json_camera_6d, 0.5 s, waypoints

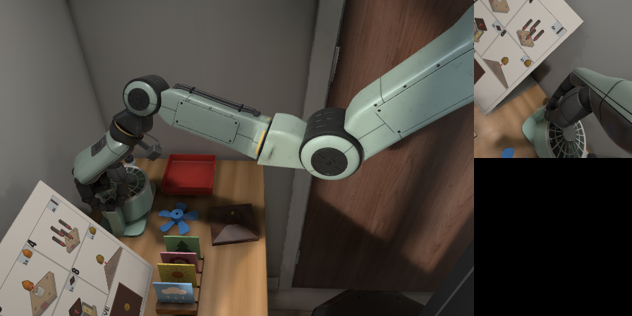R -275 95 754, 0 75 66, -95 21 -23, 7, tips 20 38 149, 21 74 150, 8 53 78, -13 51 69. Base. Camera 1426, 0 -76 -65
{"arm": {"position": [-0.275, 0.095, 0.754], "rotation": [0.313, 0.626, -0.714, -0.950, 0.209, -0.233], "gripper": 0.007, "thumb": [0.020, 0.038, 0.149], "index": [0.021, 0.074, 0.150], "middle": [0.008, 0.053, 0.078], "ring": [-0.013, 0.051, 0.069]}, "base": [0.000, 0.000, 0.000]}

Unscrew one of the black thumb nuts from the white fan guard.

{"arm": {"position": [-0.275, 0.095, 0.753], "rotation": [0.686, 0.475, -0.552, -0.728, 0.445, -0.522], "gripper": 0.000, "thumb": [0.020, 0.045, 0.147], "index": [0.022, 0.067, 0.148], "middle": [0.008, 0.053, 0.078], "ring": [-0.013, 0.051, 0.069]}, "base": [0.000, 0.000, 0.000]}
